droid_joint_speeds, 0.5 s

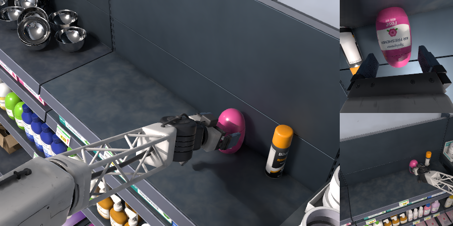R joints -14 -36 64 90 -100 12 106, 755 137 100, 91 0 -42, 0 100 0, 94. Camera 43 -408 956, 51 54 -67, 74 -68 2

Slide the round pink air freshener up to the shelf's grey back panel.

[-0.07, -0.10, -0.34, 0.40, 0.27, 0.06, -0.24, 0.00]
